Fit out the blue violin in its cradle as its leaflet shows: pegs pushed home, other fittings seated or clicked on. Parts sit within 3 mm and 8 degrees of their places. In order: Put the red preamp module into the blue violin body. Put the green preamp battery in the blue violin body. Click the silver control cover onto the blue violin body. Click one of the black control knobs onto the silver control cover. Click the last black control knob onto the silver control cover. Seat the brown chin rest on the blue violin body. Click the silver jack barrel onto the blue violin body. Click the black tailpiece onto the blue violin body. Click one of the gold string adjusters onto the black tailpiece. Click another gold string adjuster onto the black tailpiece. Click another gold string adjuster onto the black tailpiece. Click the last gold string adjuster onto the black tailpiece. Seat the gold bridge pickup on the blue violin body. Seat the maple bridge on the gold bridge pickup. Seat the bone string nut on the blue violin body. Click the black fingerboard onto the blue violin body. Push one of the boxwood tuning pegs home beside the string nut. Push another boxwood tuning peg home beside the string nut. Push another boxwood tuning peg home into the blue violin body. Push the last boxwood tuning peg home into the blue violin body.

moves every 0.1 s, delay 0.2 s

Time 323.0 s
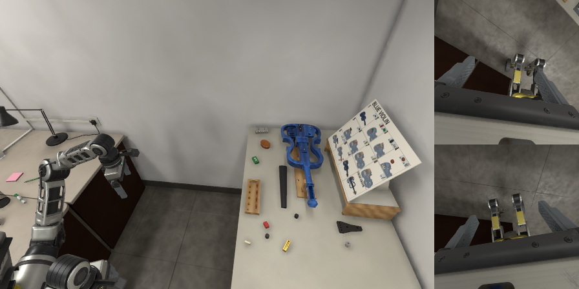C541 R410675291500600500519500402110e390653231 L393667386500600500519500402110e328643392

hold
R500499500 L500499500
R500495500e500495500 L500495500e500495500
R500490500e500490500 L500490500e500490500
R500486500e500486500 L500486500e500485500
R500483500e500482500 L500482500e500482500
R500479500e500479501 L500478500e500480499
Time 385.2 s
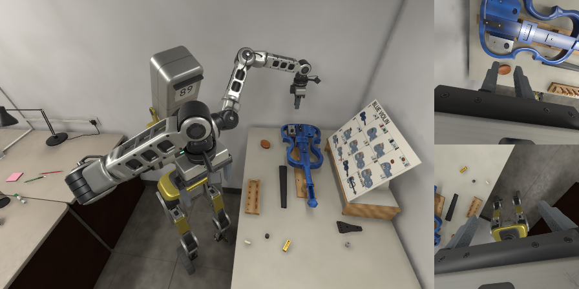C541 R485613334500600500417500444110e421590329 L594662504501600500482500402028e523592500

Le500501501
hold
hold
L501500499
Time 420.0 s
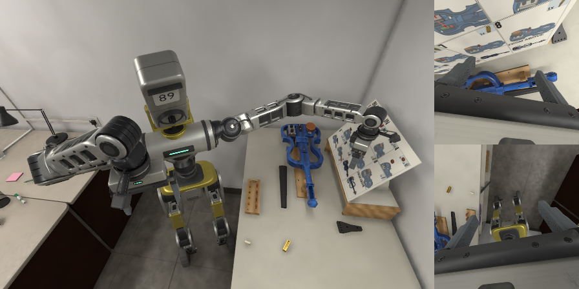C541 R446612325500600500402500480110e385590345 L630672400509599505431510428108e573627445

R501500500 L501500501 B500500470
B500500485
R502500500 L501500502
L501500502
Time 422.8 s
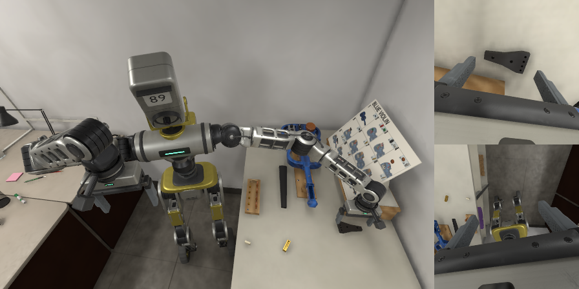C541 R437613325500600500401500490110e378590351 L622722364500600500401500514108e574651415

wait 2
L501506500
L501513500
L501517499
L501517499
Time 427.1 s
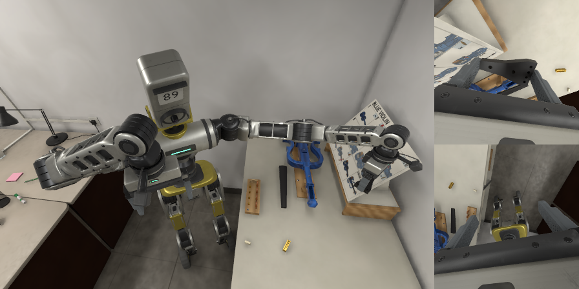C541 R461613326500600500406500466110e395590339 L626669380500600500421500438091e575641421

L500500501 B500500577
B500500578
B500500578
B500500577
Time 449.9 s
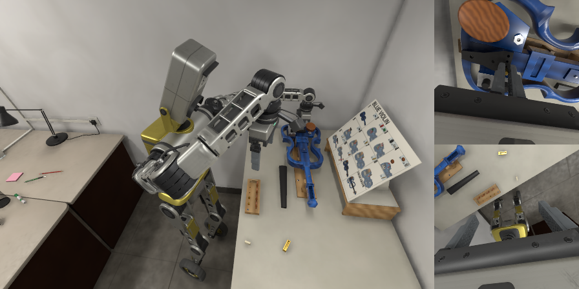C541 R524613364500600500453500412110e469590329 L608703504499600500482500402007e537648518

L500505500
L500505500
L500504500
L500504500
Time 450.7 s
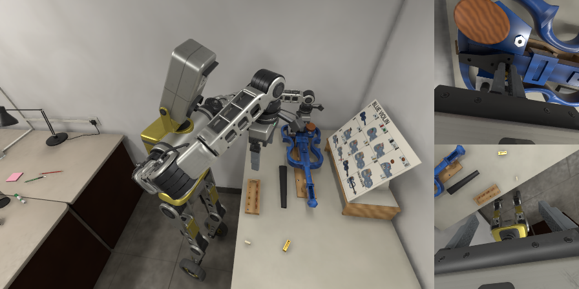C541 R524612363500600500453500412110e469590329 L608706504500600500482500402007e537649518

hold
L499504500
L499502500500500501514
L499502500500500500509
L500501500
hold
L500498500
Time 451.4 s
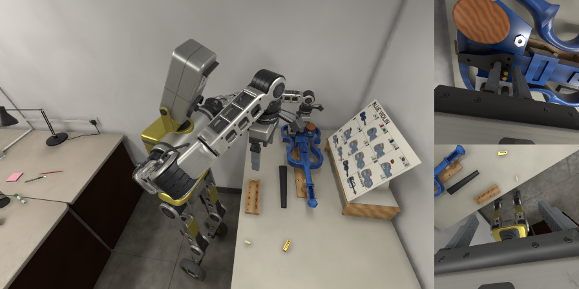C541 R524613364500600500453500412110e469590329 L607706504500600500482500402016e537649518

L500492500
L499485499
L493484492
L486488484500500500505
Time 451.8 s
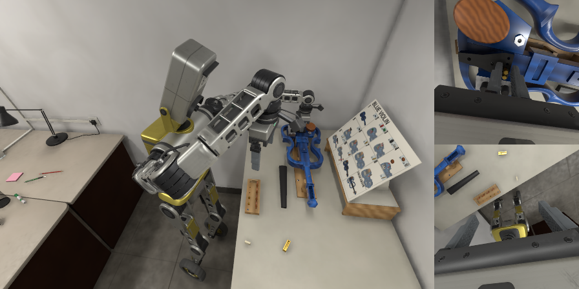C541 R524613364500600500453500412110e469590329 L607704504500600500482500402016e536648519

L476495474
L468500465e489492513
L464503460
L463504459
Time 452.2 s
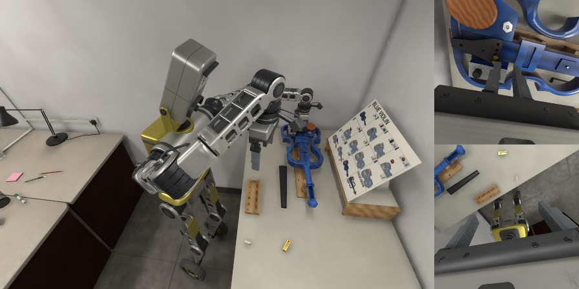C541 R524613364500600500453500412110e469590329 L601700497500600500482500402021e533646522

L462504458
L462503458
L461503458
L461504458499500501500
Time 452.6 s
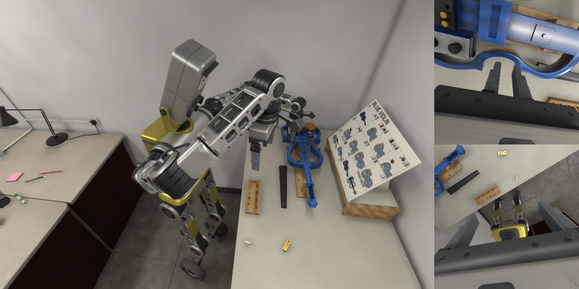C541 R524613364500600500453500412110e469590329 L585701479500600501482501402021e530644525

L462504458
L463503458
L462503458
L462504458e517514476
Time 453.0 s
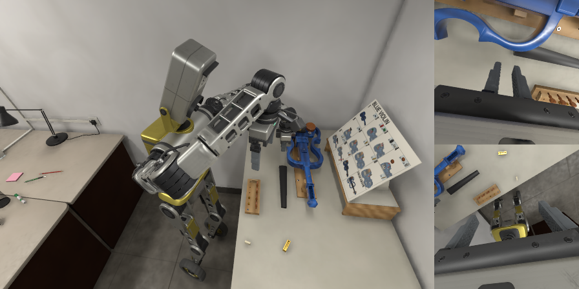C541 R524613364500600500453500412110e469590329 L569703460500600500483500402021e533647522

L462504458
L463503458
L462503459
L462503459
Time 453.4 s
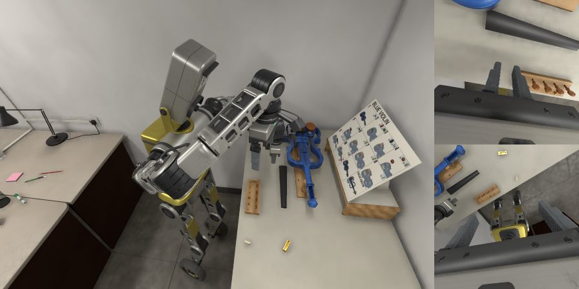C541 R524613364500600500453500412110e469590329 L550704439500600500482500402021e542656508

L462503459
L462503459e512510449
L464505460e510503449
L468510464e503507453
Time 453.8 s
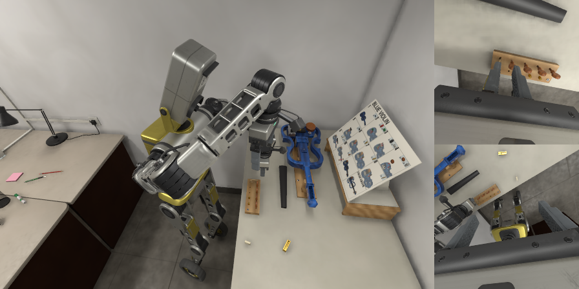C541 R524613364500600500453500412110e469590329 L534706420500600500482500402021e549664486

L477519475
L486525486
L494523494
L499516498
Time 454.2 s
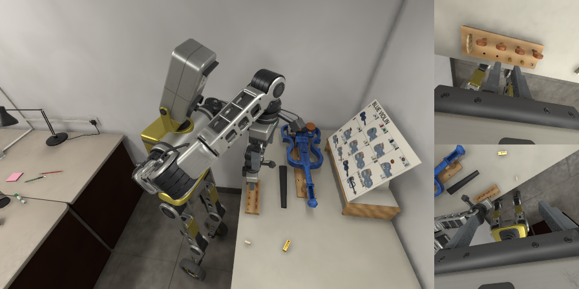C541 R524613363500600500453500412110e469590329 L523710407500600501482501402021e550667472

L500509500
hold
hold
hold
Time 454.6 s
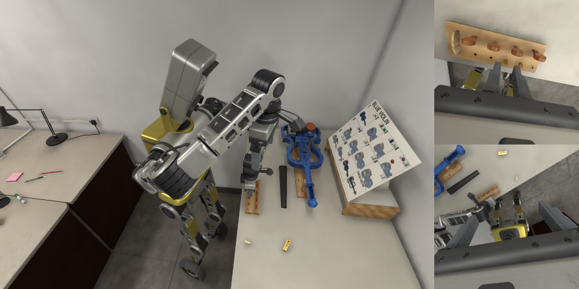C541 R524613364500600500453500412110e469590329 L521718405500600500482500402021e548671472

L500506500
L499513500
L499516500
L500517500
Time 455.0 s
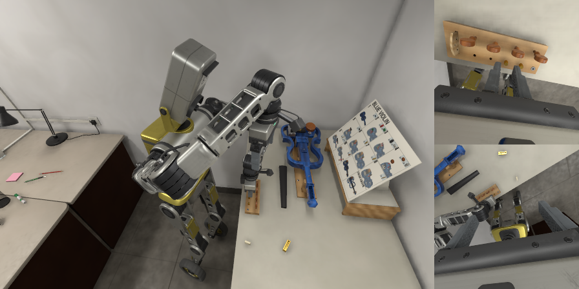C541 R524613364500600500453500412110e469590329 L521721405500600500483500402021e547672472

L501514500
L500511500
L500506500
L500503500499500500479
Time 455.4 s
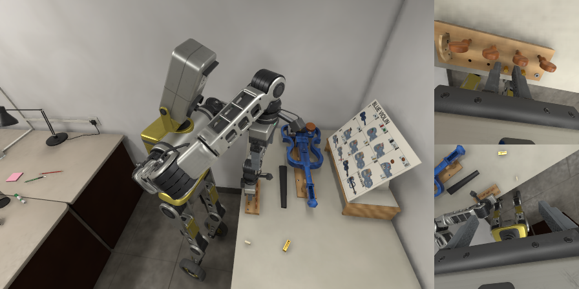C541 R524613364500600500453500412110e469590329 L521726405500600500482500402021e546674473

L500501500
L500500500500500500500
hold
L500498500
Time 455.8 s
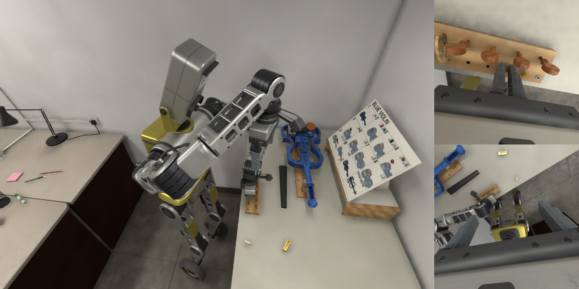C541 R524613364500600500453500412110e469590329 L521728405500600500483500402007e546675473

L500489500
L500478501
L504464504
L509455509e512477505
L519460520
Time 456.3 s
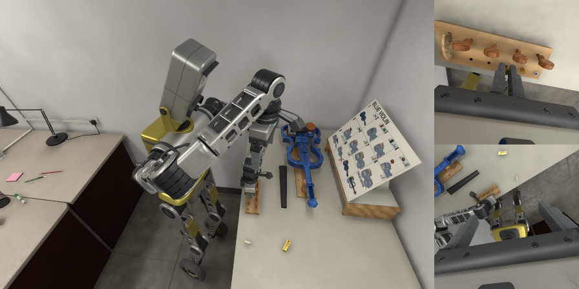C541 R524613364500600500453500412110e469590329 L521723405500600500482500402007e547673473

L529470531
L536482538
L539491540
L539495541
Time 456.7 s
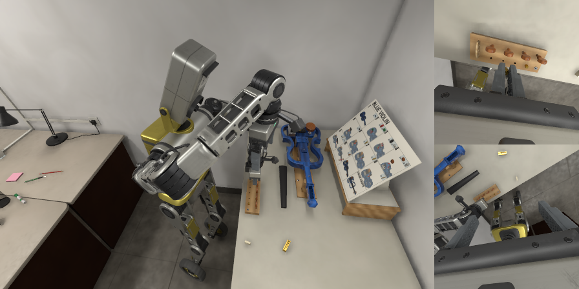C541 R524613364500600500453500412110e469590329 L531705416500600499482499402007e550661488

L539496541
L539497542
L540497542
L540496541
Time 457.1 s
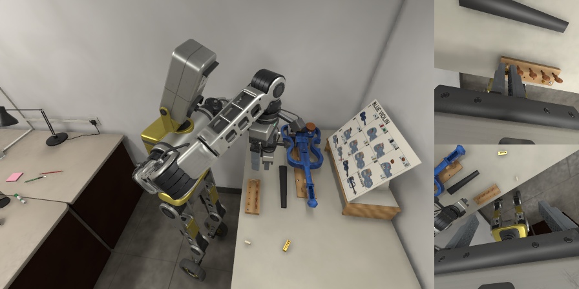C541 R524613364500600500453500412110e469590329 L548702435500600499482499402007e542653509

L539496541
L539496542501500500500
L539496542
L540496541
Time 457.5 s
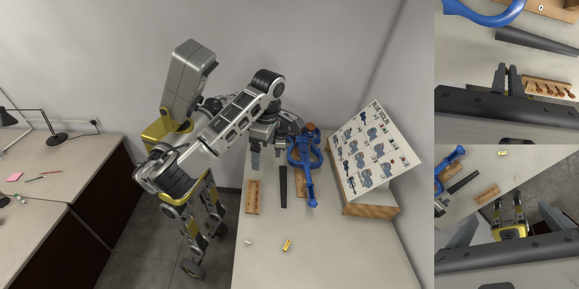C541 R524613364500600500453500412110e469590329 L565701454499600499483499402007e535647521

L540496541
L539496541
L539496541
L540496541e505496496
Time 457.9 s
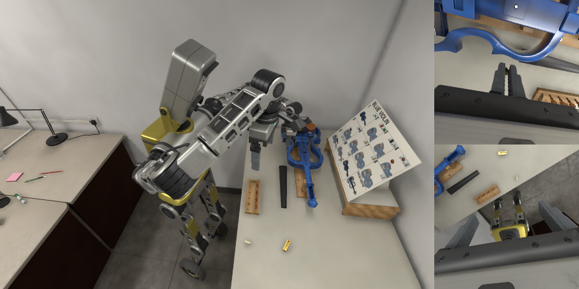C541 R524613364500600500453500412110e469590329 L582699473499600499483499402007e532644524

L539496541
L538496539
L535497536
L529502529
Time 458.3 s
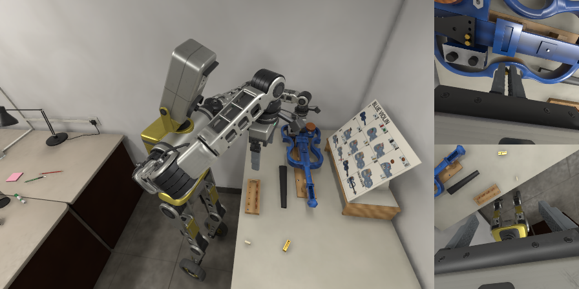C541 R524613364500600500453500412110e469590329 L599697492499600499483499402007e535644521

L521509521
L512513510
L504514502
L500509500
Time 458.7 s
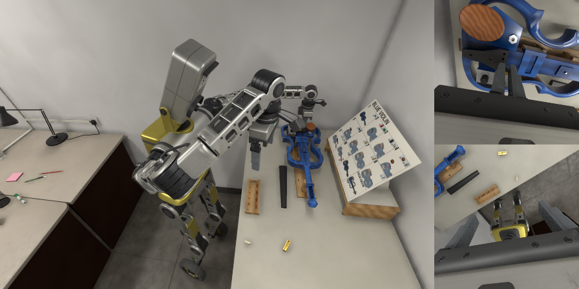C541 R524613364500600500453500412110e469590329 L610699504499600499483499402007e539646516

hold
hold
hold
hold
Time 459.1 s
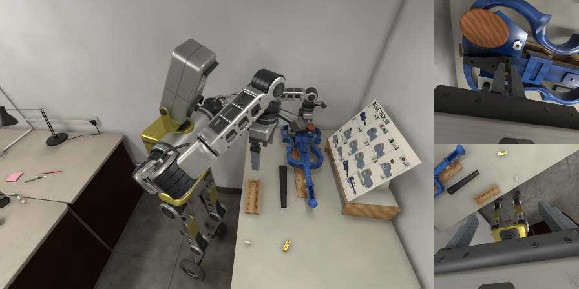C541 R524613364500600500453500412110e469590329 L610702504499600499483499402007e539647516

L501500499
hold
L500500499
hold
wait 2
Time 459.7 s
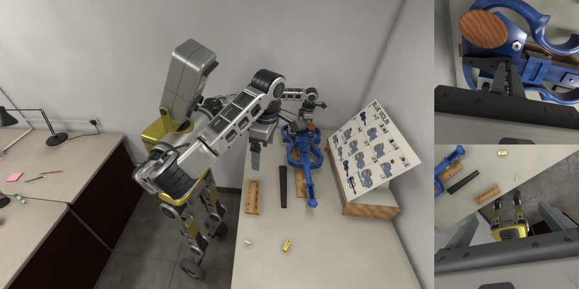C541 R524613364500600500453500412110e469590329 L610702503499600499483499402007e539647515

hold
L500501501
L500503501
L500504500
L500504499
L500504500
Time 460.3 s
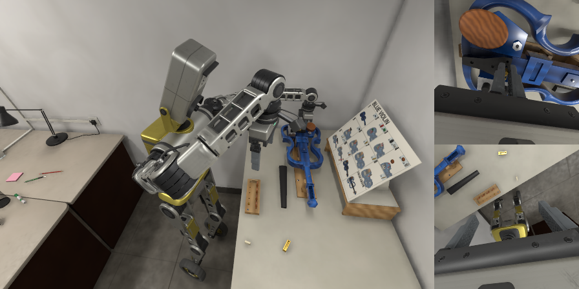C541 R524613364500600500453500412110e469590329 L610703504499600499483499402007e539647515

L500505500
L500505500
L500504500
L500504500
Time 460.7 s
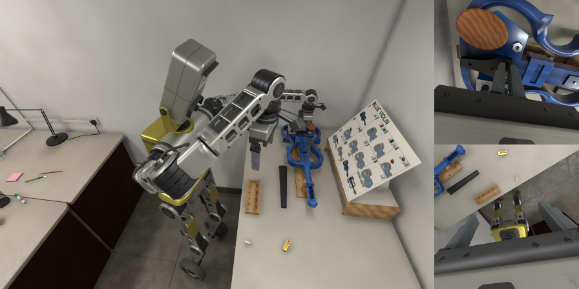C541 R524613364500600500453500412110e469590329 L610705503499600500483499402007e539648515

L500505500
L500506500
hold
hold
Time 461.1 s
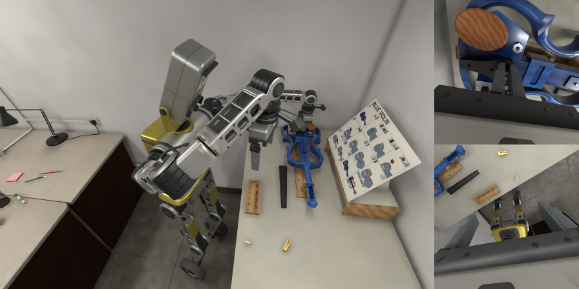C541 R523612363500600500453500412110e469590329 L610706504500600499483499402007e539648515

L500504500
L499503500500500500515
L499502500500500500509
L500501500
hold
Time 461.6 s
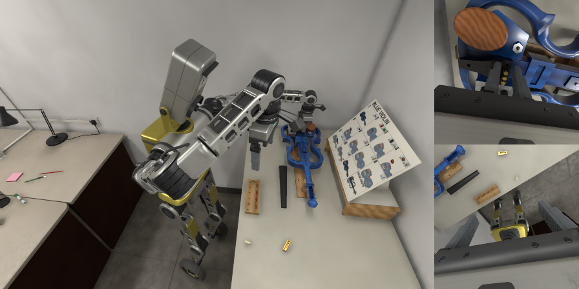C541 R524613364500600500453500412110e469590329 L610706504500600499483499402016e539648515

L500498500
L500491500
L499484498
L492484491
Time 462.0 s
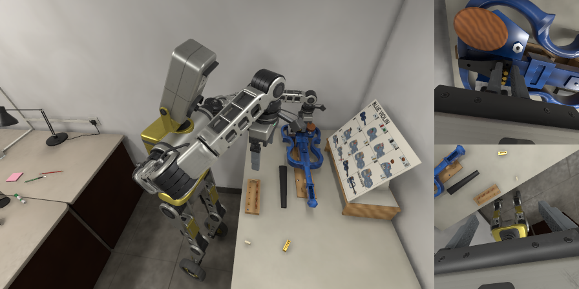C541 R524613364500600500453500412110e469590329 L610705503500600499483499402016e539647516

L484489482500500500505
L474496471
L466501462
L462503457
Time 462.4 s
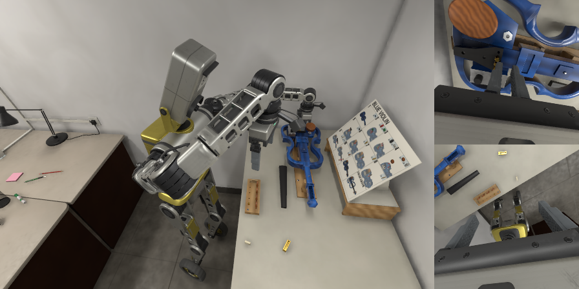C541 R524613364500600500453500412110e469590329 L604700495500600500483500402021e536646520

L461504456
L460504455e497499503
L460503455e501500499
L460503455e505502495
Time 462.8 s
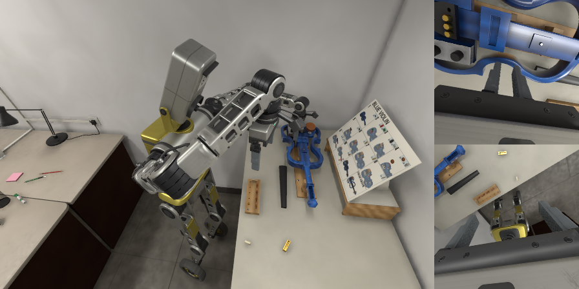C541 R524612364500600500453500412110e469590329 L587701476500600500483500402021e532645523

L461504455
L461503455
L461503456
L461503456
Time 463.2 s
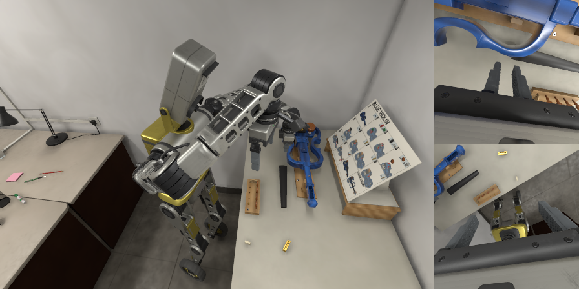C541 R524613364500600500453500412110e469590329 L570702456500600500483500402021e536648519

L460504456
L460504455
L461503455
L461503456e516515456
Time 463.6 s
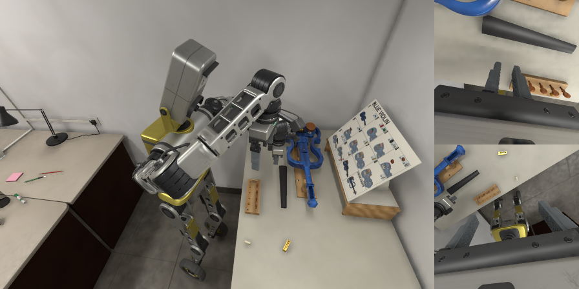C541 R524613364500600500453500412110e469590329 L553704436500600500483500402021e543655507

L461503456e514514452
L461503456e510515448
L461503457e506514445
L462504458e504507445
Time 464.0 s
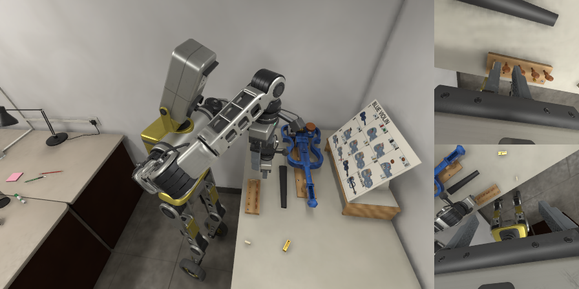C541 R524613364500600500453500412110e469590329 L536705416500600500483500402021e550662485

L465508460e501502449
L475517471e496506465
L485526483e494512484
L493525493
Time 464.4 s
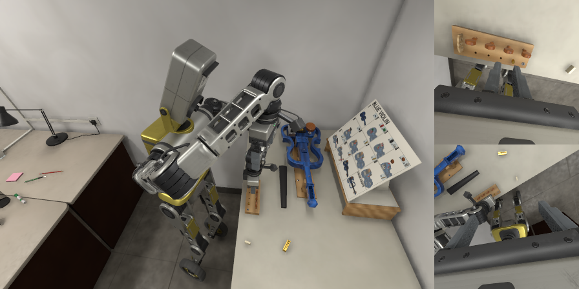C541 R524612363500600500453500412110e469590329 L521710399500600501483501402021e551664464

L498518498
L500509500
hold
hold
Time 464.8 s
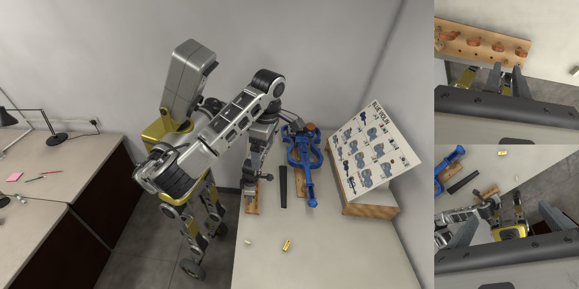C541 R524613364500600500453500412110e469590329 L520718397500600500483500402021e549668462

hold
hold
L499506499
L499513499
L499517499
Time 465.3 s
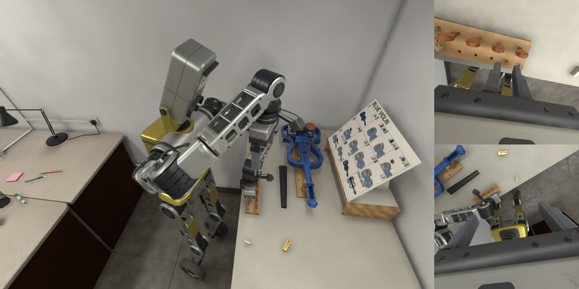C541 R524613364500600500453500412110e469590329 L520718397500600500483500402021e549669463

L500517500
L500515500
L500511500
L500506500
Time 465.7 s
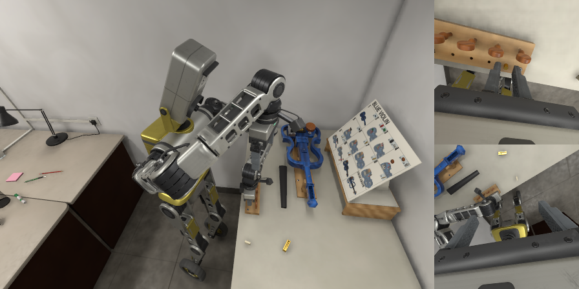C541 R524613364500600500453500412110e469590329 L519725397500600500483500402021e547672463

L500503500500500500479
L500501500
hold
hold
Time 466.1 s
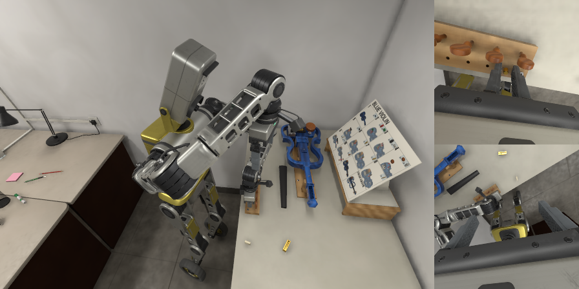C541 R524613364500600500453500412110e469590329 L519728397500600500483500402008e547673463

L500498500
L500489500
L501478501
L504466504
L508457509e511478506
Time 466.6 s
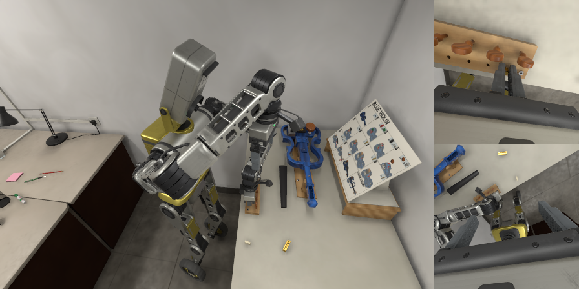C541 R524613364500600500453500412110e469590329 L519724397500600500483500402007e548671463

L518460519
L527469529
L533481537
L536491540
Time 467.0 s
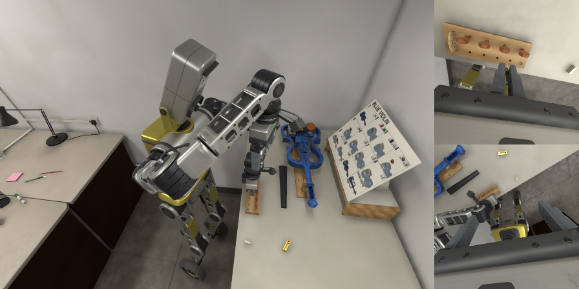C541 R524613363500600500453500412110e469590329 L525707403500600500482500402007e552661472

L538496541
L538497541
L538496541
L538496541
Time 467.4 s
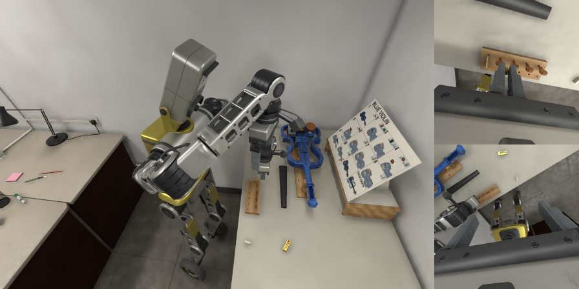C541 R524613364500600500453500412110e469590329 L541703421500600500482500402007e549656495

L538497541
L538497541
L538496541
L538496541
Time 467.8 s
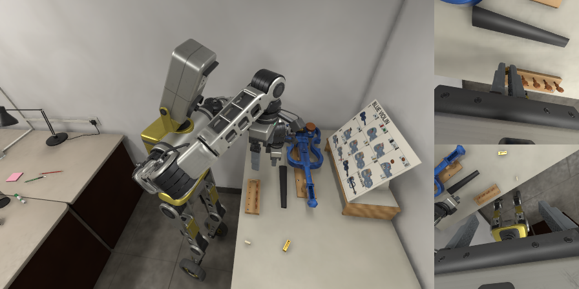C541 R524613364500600500453500412110e469590329 L557702440499600500482500402007e541650512

L537497541
L538496541
L538496541e492489511
L538497541
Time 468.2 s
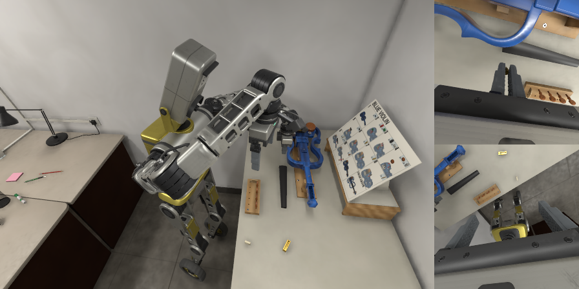C541 R524613364500600500453500412110e469590329 L574700459499600500483499402007e535646520

L538496541
L538496541
L538496541
L538496540
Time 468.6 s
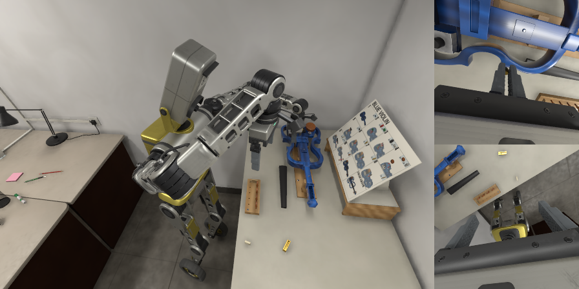C541 R524613364500600500453500412110e469590329 L590698477499600499483499402007e534643522

L536497538
L534498536
L527503529
L519509520
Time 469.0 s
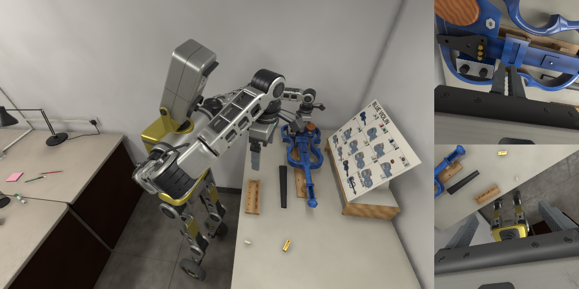C541 R524613364500600500453500412110e469590329 L604697493499600499483499402007e537644519

L511513510
L504513502
L500509499
hold
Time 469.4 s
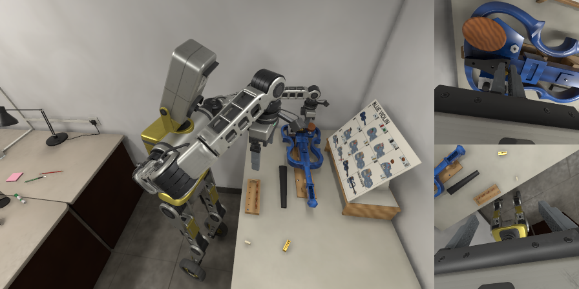C541 R524613364500600500453500412110e469590329 L613701503499600499483499402007e542646513

L500500500
hold
hold
hold
L500501500
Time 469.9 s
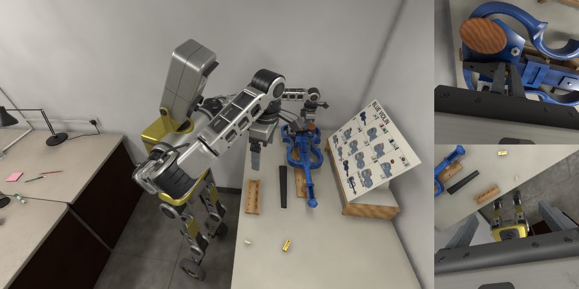C541 R524613364500600500453500412110e469590329 L613702503500600499483499402007e542646513

L500503500
L500504500
L500504499
L500504500
L500505500
